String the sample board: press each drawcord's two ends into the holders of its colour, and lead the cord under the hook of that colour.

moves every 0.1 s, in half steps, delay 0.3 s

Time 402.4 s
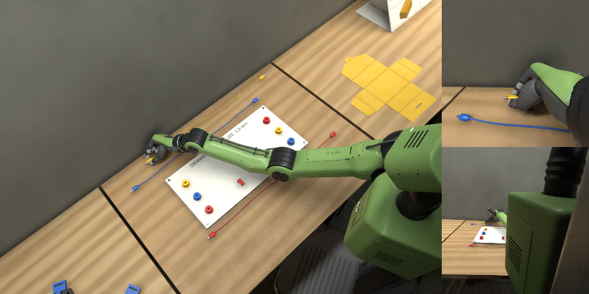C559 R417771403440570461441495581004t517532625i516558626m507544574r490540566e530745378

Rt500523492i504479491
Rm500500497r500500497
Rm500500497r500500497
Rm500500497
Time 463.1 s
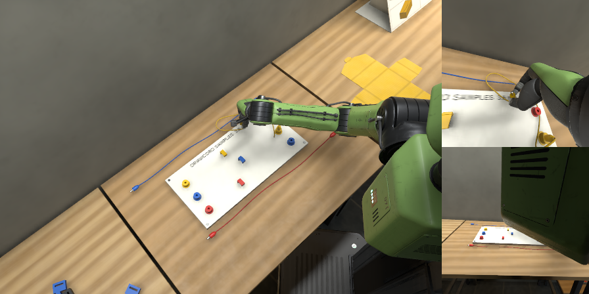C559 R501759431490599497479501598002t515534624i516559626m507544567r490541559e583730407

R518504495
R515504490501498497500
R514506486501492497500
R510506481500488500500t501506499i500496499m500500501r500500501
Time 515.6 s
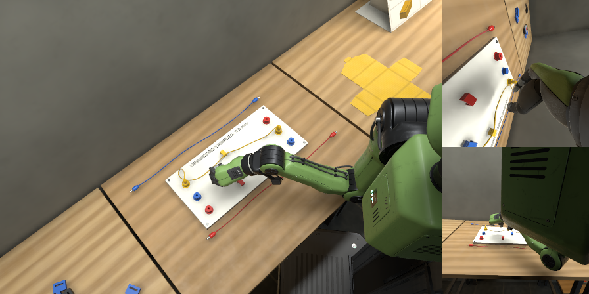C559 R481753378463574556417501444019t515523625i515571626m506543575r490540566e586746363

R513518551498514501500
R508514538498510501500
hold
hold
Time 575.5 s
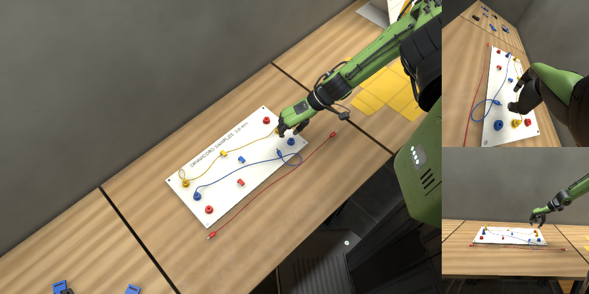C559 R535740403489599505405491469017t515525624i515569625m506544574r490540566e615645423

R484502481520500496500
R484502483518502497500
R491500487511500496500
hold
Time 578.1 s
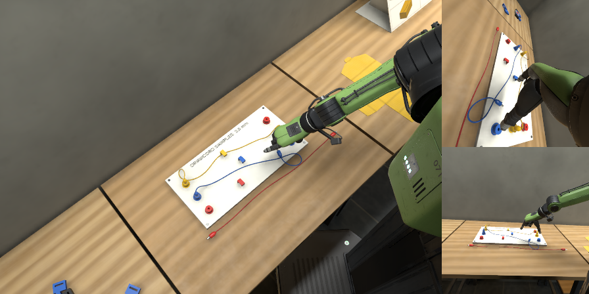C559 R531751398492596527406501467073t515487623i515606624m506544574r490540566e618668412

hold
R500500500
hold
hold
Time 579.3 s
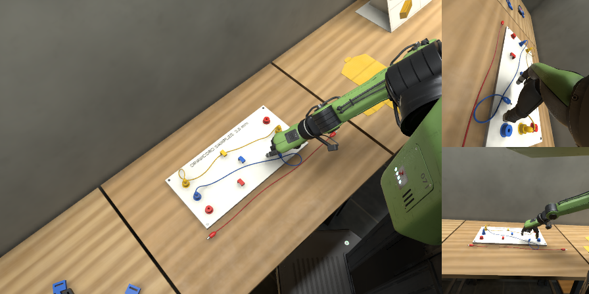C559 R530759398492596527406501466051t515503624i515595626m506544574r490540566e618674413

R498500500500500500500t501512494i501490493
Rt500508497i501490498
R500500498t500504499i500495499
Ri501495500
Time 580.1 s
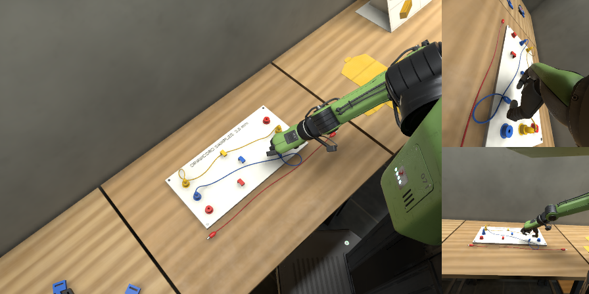C559 R530760399491596528406501466018t517523606i517569608m506544574r490540566e618675412

R500506502502500500500
R499512504t500504500
R497516505502498502500t500501500i500497499m500500499
R497518505504498501500t500501500i500500499m500499500
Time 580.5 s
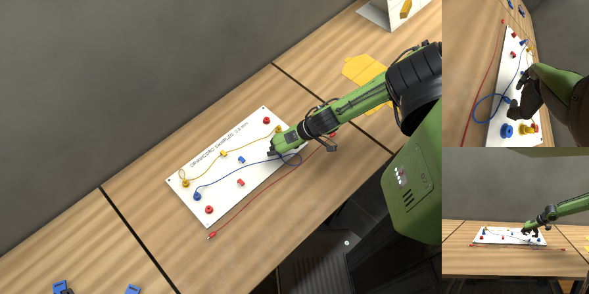C559 R530760399491596528406501466015t517526606i518567608m506544574r490540566e618675412

R497520507t500500499i500498499
R499520506502500502500t500501500i500501500m500500501
R499518506502500502500
R497518507
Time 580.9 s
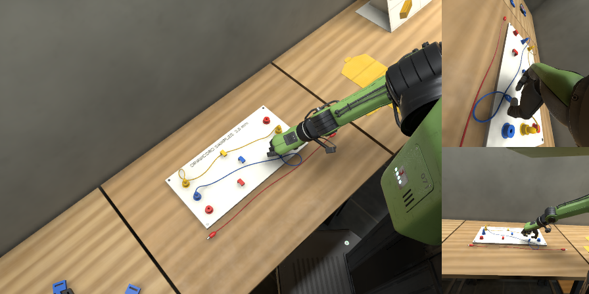C559 R529763400490595530406501465011t517528606i518564607m506544574r490540566e618678409

R497516505502500502500
R499512504
R500508502502500500500
hold
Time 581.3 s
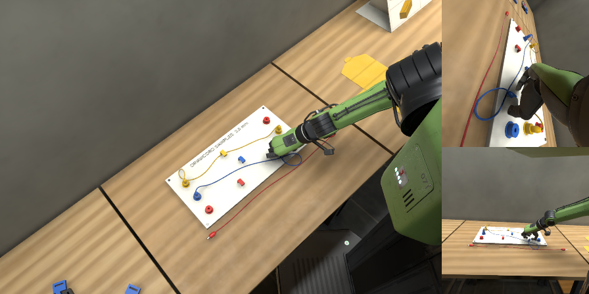C559 R529768402489594532406501465010t517529606i518565607m506543575r490540566e617682406

hold
hold
R498502500t500501500i500499500
R498504500t500504499i500497499m500500498r500500499
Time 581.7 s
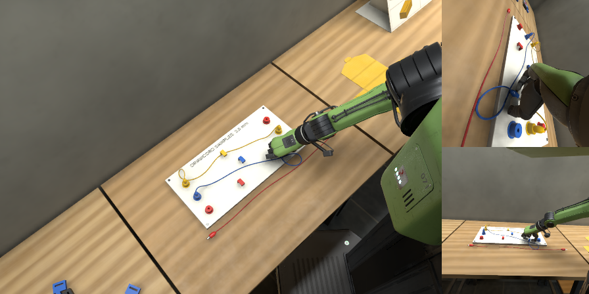C559 R529770402489594532406501465010t517529606i518565607m506543575r490540566e617682405

R500504500t500501500i500499500m500500499r501500500
R500506500502498500500t500504499i500497499m500500498r500500499
R500506500t500499500i500499500m500500501r500500501
R498504500500500500500t500503499i500497499m500500499r500500499
Rt500498500i500501501m500500502r500500501
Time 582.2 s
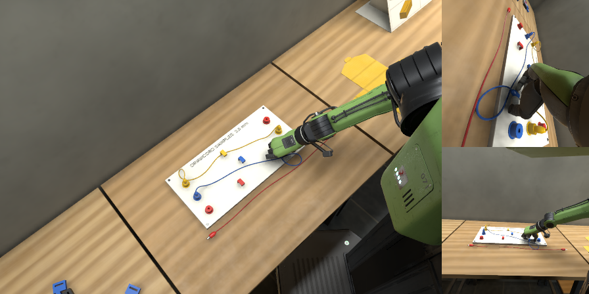C559 R529771402489594533406502465007t517532606i518563607m506543573r490540565e617683404

Rt500498501
R502502500500500500500t500498501i499502502
Ri499502502
hold
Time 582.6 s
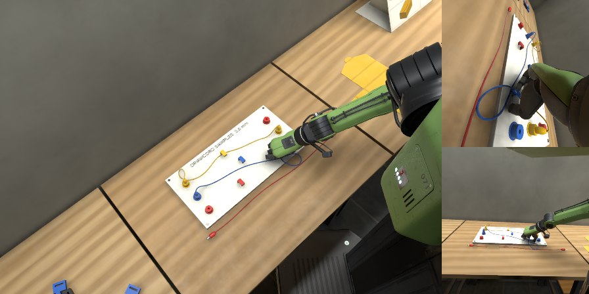C559 R528771402489594533406501465006t517532606i518562606m506543574r490540566e616684404

Rt500503501i500498502
Rt500504500i500496501
Rt500504500
Rt500499500i500499500
Rt500500499i500498499m500500499r500500499
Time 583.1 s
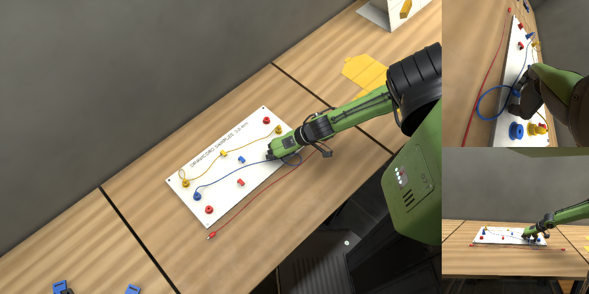C559 R528771402489594533406501465004t517533607i518561608m506543574r490540566e616683404

Rt501503498i501496498m500500497r500500497
R502504502t501505497i501495498
Rm500500497r500500497
Rt501505498i501495499m500500497r500500497
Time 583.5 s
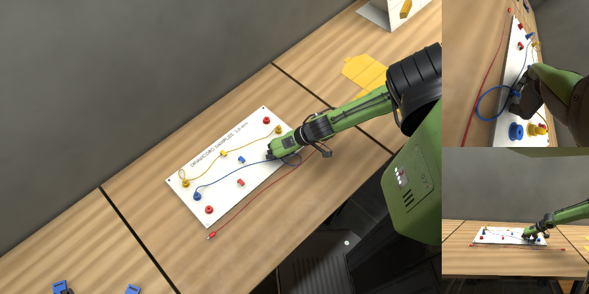C559 R528771402489594533406501465003t517533606i518560607m506543574r490540566e616684404

Rm500500497
R502500502m500500497r500500497
R502494502t500505498m500500497r500501497
R502490502t500506498i500494498m500500497
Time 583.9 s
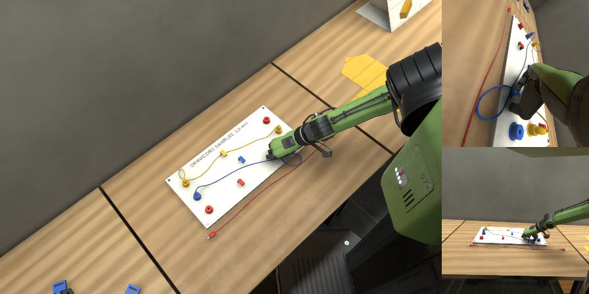C559 R528771402489594533406501465002t518534605i519559607m506543570r490540562e616684404

R500486500498500500500t500504499i500496499m500500497r500501497
R500486500t500502500i500498499m500501498r500501498
R500488498r500501500
Rm500501501
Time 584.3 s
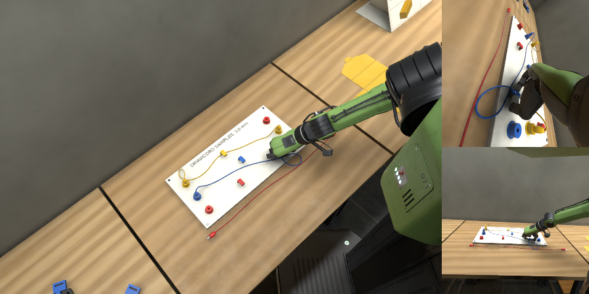C559 R529769403489594533406501465002t517535606i518559608m506543566r490541558e617683405

R500498500m500500502r500500502
hold
hold
R500486500496498503500
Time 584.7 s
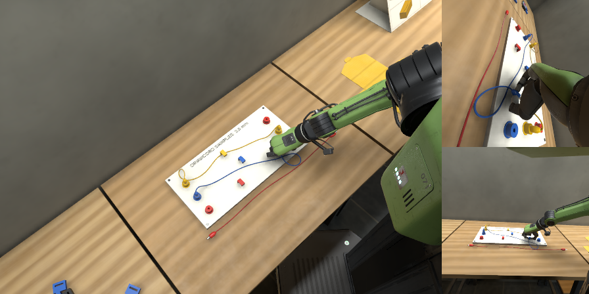C559 R529767402489594532406501465003t517534607i518559608m506544565r490542558e617681407

R498474498491494506500
R500470500487494509500
R504472501483496507500
R506474501479496506500
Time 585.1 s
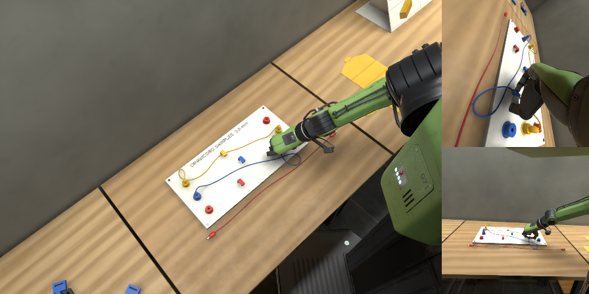C559 R529765402487595530407499464003t517534607i518559608m506544566r490542559e617680408

R507476503476498505500
R507480505476500503500
R507484505476502501500
R507488505474504501500
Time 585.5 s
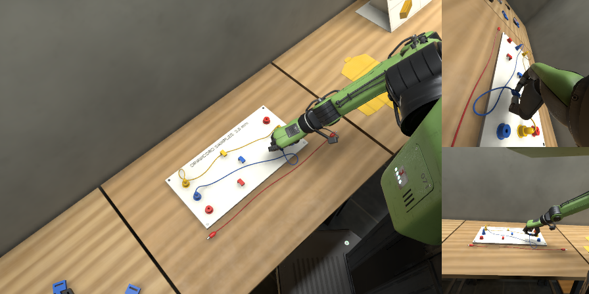C559 R529759402482597516408489461003t517534607i518559608m506544566r490542559e616671417

R505488505473504499500
R507488505473506499500
R507490505473506499500
R507492507473508497500
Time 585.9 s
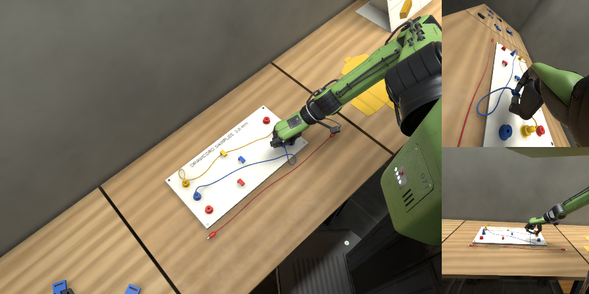C559 R531756403481598495408481467003t517534607i518559608m506544566r490542559e612663424

R507492507473510497500
R507494507471512498500
R507496507471514498500
R507496507473514497500
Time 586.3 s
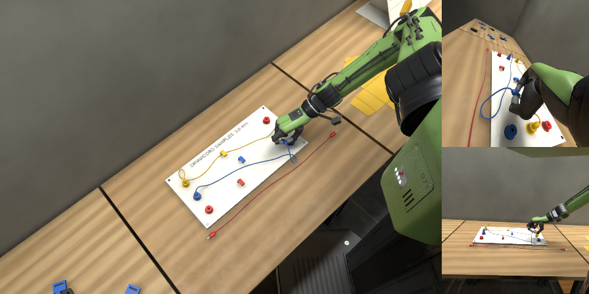C559 R532754404482595476406476477003t517534607i518559608m506544566r490542559e611660426

R506498509473514497500
R506498509473516497500
R508500509473516499500
R508502509475516499500
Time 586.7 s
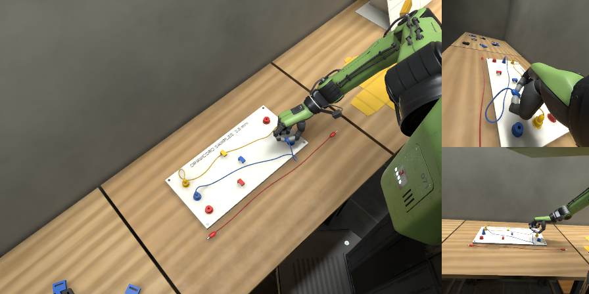C559 R534753406481589460404475490003t517534607i518559608m506544566r490542559e611661426

R505502507475516499500
R505502507475516499500
R506502509473516499500
R508504509473516499500
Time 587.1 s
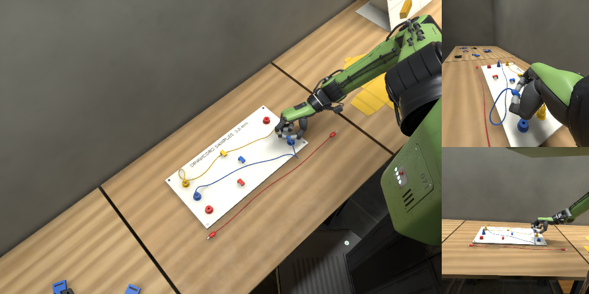C559 R535753408476580445403476507003t517534607i518559608m506544566r490542559e612664423

R507504507475516499500
R508506509475516499500
R508506509476516501500
R507506507478514500500
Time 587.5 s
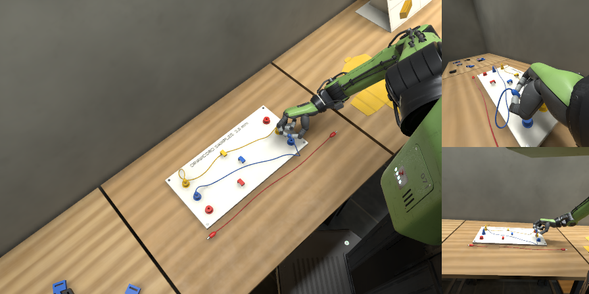C559 R537754409469568433405480523003t517534607i518559608m506544566r490542559e613669420

R505506507477514498500
R505506507477514498500
R507508507478514500500
R507510507480514500500
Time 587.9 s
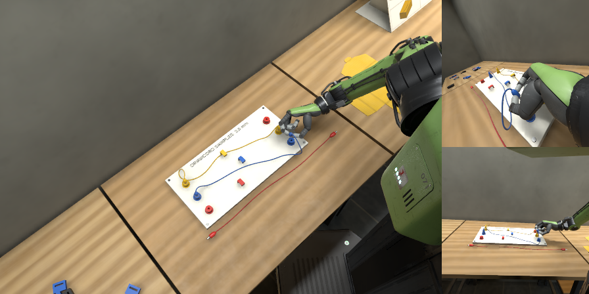C559 R538755411462555426408485536003t517534607i518559608m506544566r490542559e613674416

R507512507482514500500
R508516509484514499500
R508522509485516499500
R503526506487516498500
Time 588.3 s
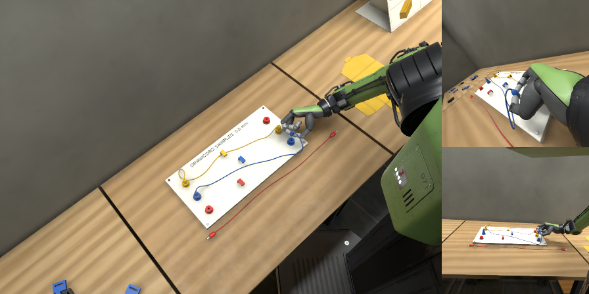C559 R540757413453541422413494549003t517534607i518559608m506544566r490542559e612680411

R500526498491514498500
R499518496496508499500
hold
hold
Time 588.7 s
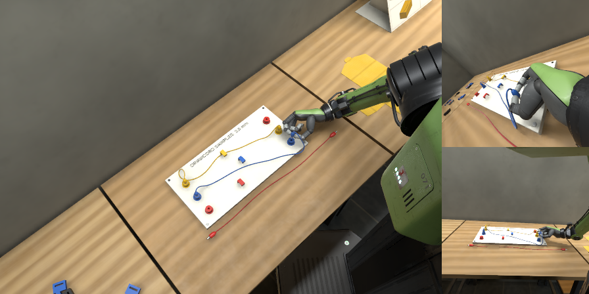C559 R541761415446534423418499557003t517534607i518559608m506544566r490542559e610685407

hold
hold
R500500500
R500502502500502500500
hold
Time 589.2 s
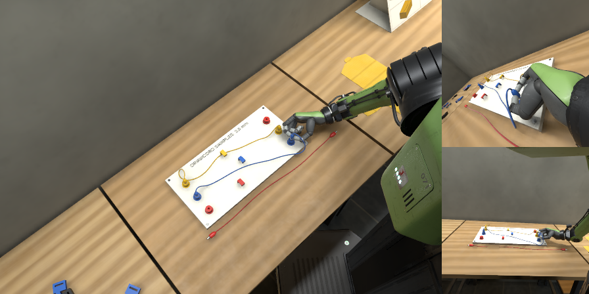C559 R541763414444534424420500559003t517534607i518559608m506544566r490542559e609687405

R500504502
R500504502500502500500
R500504500
hold
hold
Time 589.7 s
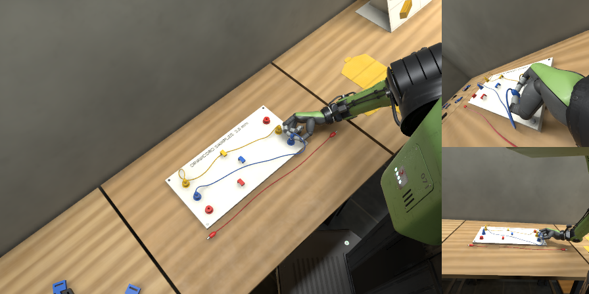C559 R541764415443534425420500560003t517534607i518559608m506544566r490542559e608687404

R500500500
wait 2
R500502500
R502502500500502500500
R502504500
hold
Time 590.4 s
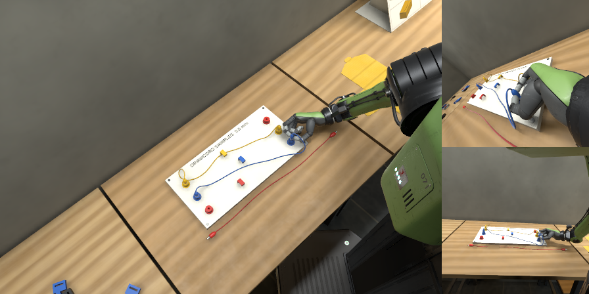C559 R541764415443534425421500561003t517534607i518559608m506544566r490542559e608688404

R500504500
hold
hold
Rt500504498i500496499
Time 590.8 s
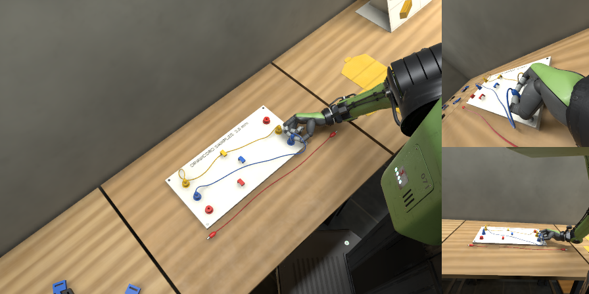C559 R541765415442534426421500562003t517534607i518559608m506544566r490542559e607688404

R500502500500500500500i501496498m500500499
Rt501505498i501495498m500501498r500500499
Rt501506497r500501498
Ri501494497m500501498
R500500498t500506497r500501498
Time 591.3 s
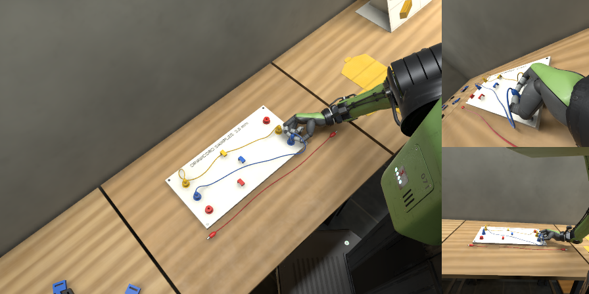C559 R541765415442534426421500562002t518534606i518559608m506544566r490542559e607689403

R499502496
Rt500505498i501495498m500500499
R500502498500502500500i501494497
R500504498t500506497
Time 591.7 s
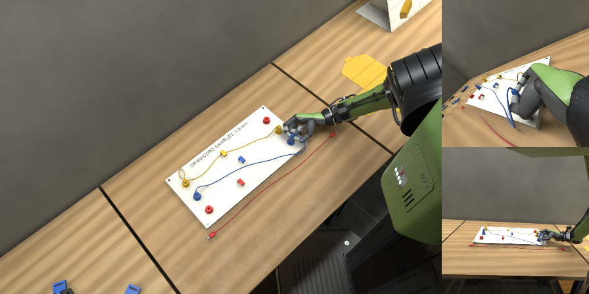C559 R541765415442534426421500562003t518535606i518559608m506545564r490543556e607689403

R500504498
hold
hold
R500502498t500507497i501493497
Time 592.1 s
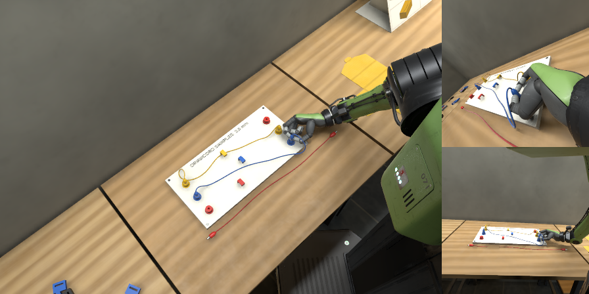C559 R541766415441534426422500562002t518535606i518559608m506545563r490543556e607689403

R500504498t501510495i502490495
R500506498500502498500
R500506498
R502508498500502500500t500511495i502490495
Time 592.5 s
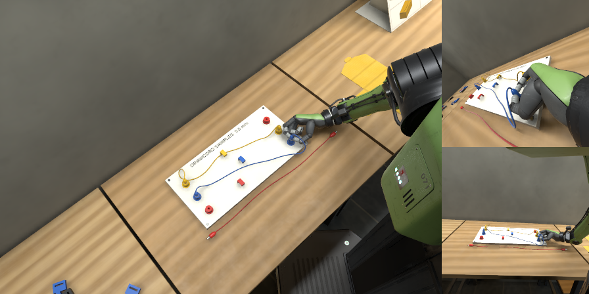C559 R541766415441534427422500562002t518535606i518559608m506545563r490543556e607689403

R502508498
R502510498498504500500
R502510498
R502510498
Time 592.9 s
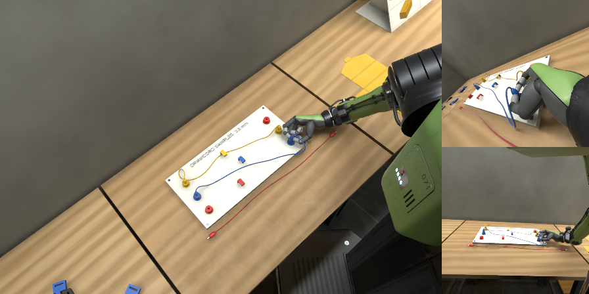C559 R541767414441534427422499563002t519535605i519558607m506545563r490543556e606690402

hold
hold
hold
R504508499
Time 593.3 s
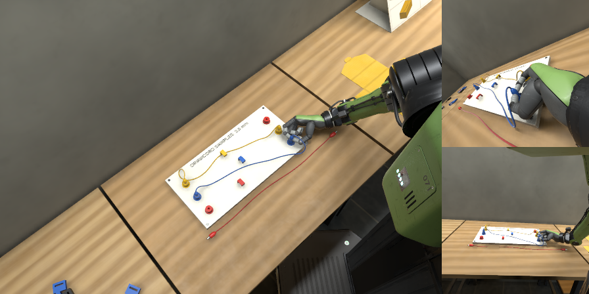C559 R540767414440535428423498563002t519535606i520558607m506545563r489543556e605690402

R506508499
hold
R506510501493504497500
hold
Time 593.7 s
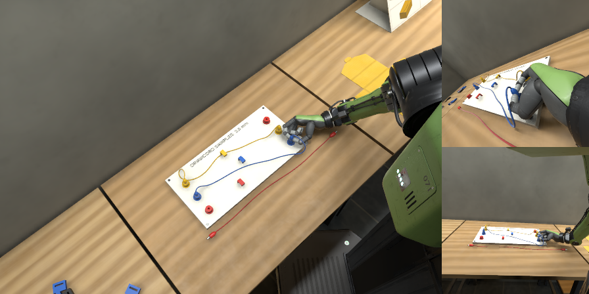C559 R540767414440535428423497563002t519535606i520558607m506545563r489543555e605690402

hold
R504504499491502498500
R504500499493500497500
R502496500499496494500t499507497i500494497m500499502r501500502
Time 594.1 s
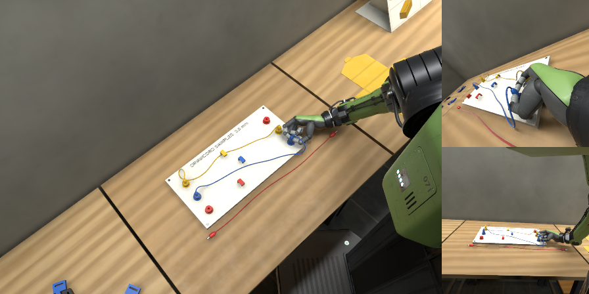C559 R540767415440536428423497563002t519535606i520558607m506545563r489543555e605690402

R500492498506494491500t499500499i499500499m500498507r501499504
R500492498512492487500t499495502i499506500m500500508r500498508
R500492498514492487500t499494502i499506500m500501507r500498506
R500494498516492489500t499494502i498506500m500500506r500499506
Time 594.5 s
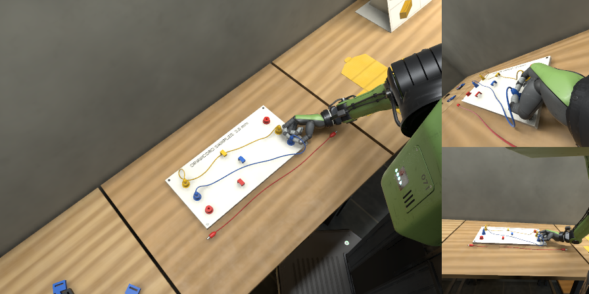C559 R541767414443540428421499561002t519535606i519559607m506544564r490543556e608689403

R500496498516492489500t500498499i499502500r500499504
R500498498515494491500t500500499m500499502r500500503
R500498500513494493500r500500501
hold
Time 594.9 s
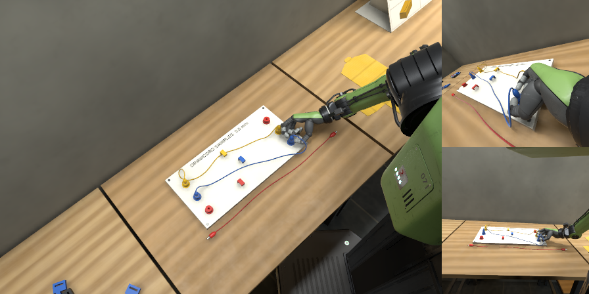C559 R541766414453554430417500556011t517528607i517565607m506544574r490540565e614681409

hold
hold
R502500500t500501499i500499500
R502500502t500505498i500496499m500500498r500500498
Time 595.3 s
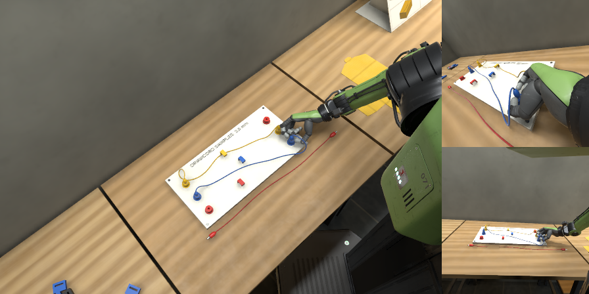C559 R541766414457560432415500553010t518529607i518565607m506543574r490540566e614679411

R502498502t500503500i500499500m499500500r500500499
Rt500504499i500496499m500500499r500500499
Rt500500501i500498501m500500501r500500501
R500500500t500501499i500497499
Rt500506497i501493497m500500498r500500498
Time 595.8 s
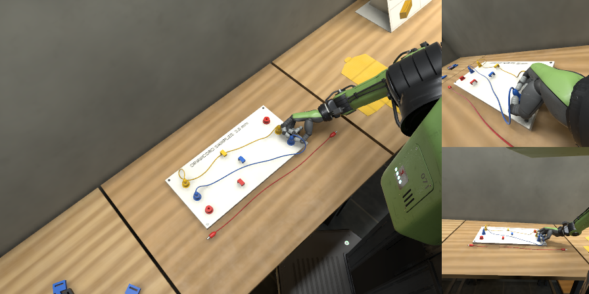C559 R541766415457560432415500553006t518533606i518563607m506543573r490540565e614678411

Rt501511495i502489495m500500497r500500497
Rm500500497
Rt501511495i502489495m500500497r500500497
Rm500500497r500500497
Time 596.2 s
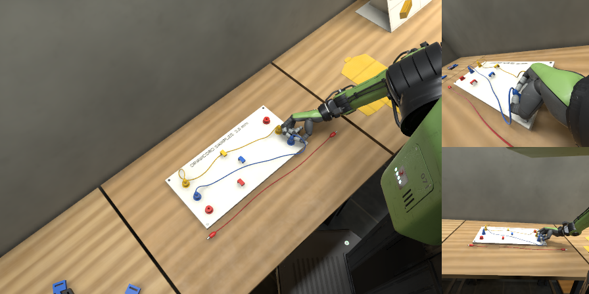C559 R541766415457560432415500553002t518535605i518560607m506543572r490540564e614679411

Rm500500497
Rm500500497r500501497
hold
Ri502488494m500500497r500501497
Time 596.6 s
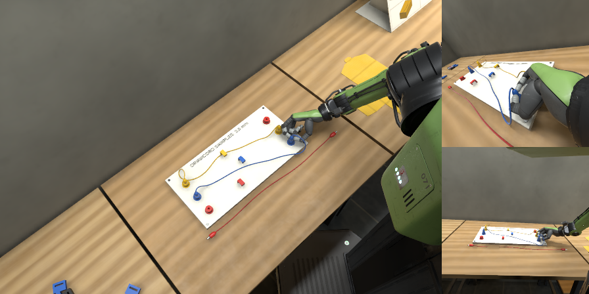C559 R541766415457559432415500553002t518535605i518560607m506543568r490540560e614678411

hold
R500502498
R502504498t501511494m500501498r500501499
R502506498500502498500
R502508498
R502508498500502500500
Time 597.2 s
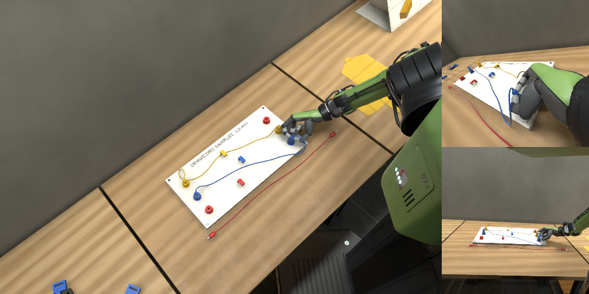C559 R541766415457559432415499553002t518535606i518560607m506543564r490542557e614679411

R502508498500502500500
R502506498
hold
hold
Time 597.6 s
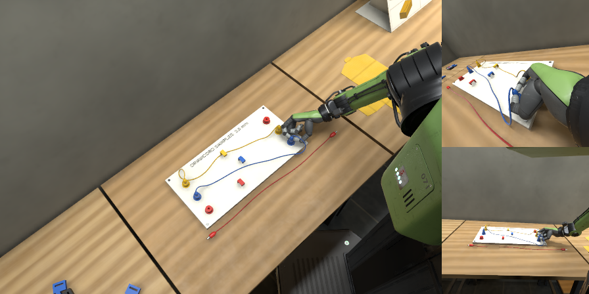C559 R541767415456559433416499554002t518535605i518560607m506544563r490542556e614679410

R502508498500502498500
R504510497
R504510497500504498500
R504510497
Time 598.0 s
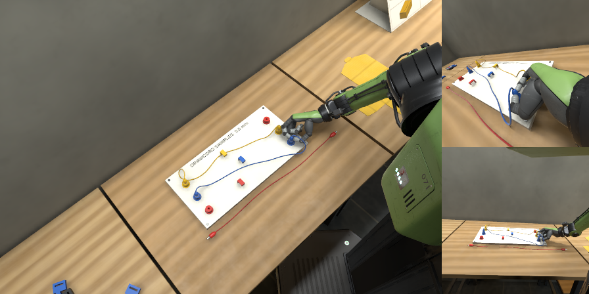C559 R541767415456560433416499555003t518535605i518560607m506544563r490542556e614679410

R504510497
hold
hold
R504504497
